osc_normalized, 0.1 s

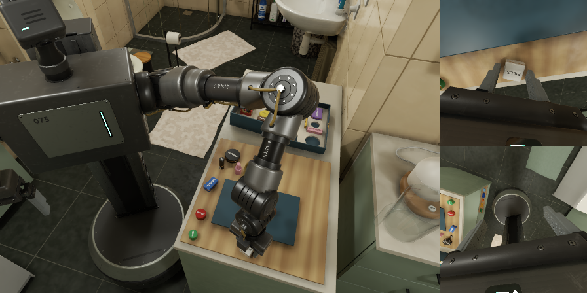R 371 -109 330, 0 0 -100, 0 -100 0, 110. L 469 393 33, 0 0 -100, 83 56 0, 49. Camera 741 224 868, -62 18 -77, 28 96 0

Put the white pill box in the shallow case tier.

[0.000, 0.000, 0.000, 0.000, 0.000, 0.000, -1.00, 0.001, -0.001, -0.005, 0.000, 0.000, 0.000, 0.10]
